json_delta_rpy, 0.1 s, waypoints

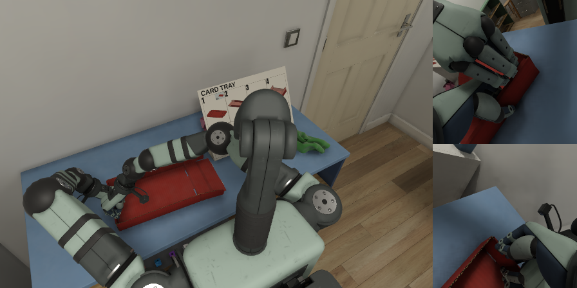R 453 236 62, -1 0 -100, 5 100 0, 0, tips 12 42 103, 18 40 105, 4 40 104, -10 42 102. L 517 240 19, 2 10 -99, 20 97 10, 4, tips 12 -31 103, 18 -47 105, 4 -47 104, -11 -45 102. Base. Camera -152 192 911, 62 -34 -71, -48 -88 0

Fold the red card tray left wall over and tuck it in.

{"right": {"position": {"x": 0.8, "y": 0.3, "z": -5.4}, "rotation": {"roll": -0.1, "pitch": 0.0, "yaw": -0.1}, "thumb": {"thumb_x": 5.2, "thumb_y": 24.1, "thumb_z": -14.0}, "index": {"index_x": -2.3, "index_y": -15.5, "index_z": -7.2}, "middle": {"middle_x": -0.4, "middle_y": -7.4, "middle_z": -3.1}, "ring": {"ring_x": 0.0, "ring_y": -0.1, "ring_z": 0.0}}, "left": {"position": {"x": 0.3, "y": 0.2, "z": 1.8}, "rotation": {"roll": 0.0, "pitch": 0.1, "yaw": 0.0}, "grip": 0.02, "thumb": {"thumb_x": -0.1, "thumb_y": -0.9, "thumb_z": 0.0}, "index": {"index_x": 0.0, "index_y": 2.0, "index_z": -1.0}, "middle": {"middle_x": -0.2, "middle_y": -0.9, "middle_z": 1.2}, "ring": {"ring_x": 0.9, "ring_y": -0.3, "ring_z": 0.4}}, "base": {"forward": 0.2, "left": 0.0, "turn_left": 0.0}}
